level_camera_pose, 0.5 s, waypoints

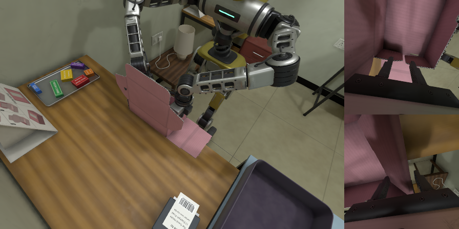R -51 672 608, 17 96 21, -78 0 63, 65. L 94 635 426, -1 100 -1, 63 1 77, 45. Base. Camera 1500, 9 82 57, 99 -11 0
R487668402517596521422500563065 L524659357499600499563501577045 B500500500

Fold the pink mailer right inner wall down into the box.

R484671404526591531422501563065 L524659357501600501563499577045
